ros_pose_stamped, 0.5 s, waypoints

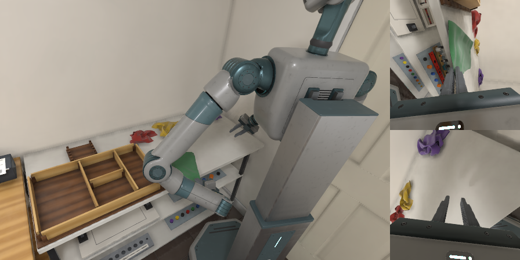R 494 -28 79, 47 33 -82, -43 -72 -54, 34. L 177 284 -1, 90 17 -40, 40 7 92, 5. Base. Camera -566 563 855, 79 -24 -56, -21 -97 12
right_pose: {position: {x: 0.4938, y: -0.0285, z: 0.0791}, orientation: {x: -0.909, y: 0.287, z: -0.184, w: 0.239}}
right_gripper: {position: 0.0342}
left_pose: {position: {x: 0.1766, y: 0.2836, z: -0.0012}, orientation: {x: 0.537, y: 0.643, z: 0.421, w: 0.349}}
left_gripper: {position: 0.0053}
base: {forward: 0.0000, left: 0.0000, turn_left: 0.000}

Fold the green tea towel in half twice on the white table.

right_pose: {position: {x: 0.4940, y: -0.0292, z: 0.0790}, orientation: {x: -0.909, y: 0.286, z: -0.184, w: 0.241}}
left_pose: {position: {x: 0.1643, y: 0.2824, z: -0.0023}, orientation: {x: 0.533, y: 0.648, z: 0.418, w: 0.348}}
left_gripper: {position: 0.0025}
base: {forward: -0.0001, left: -0.0002, turn_left: 0.000}
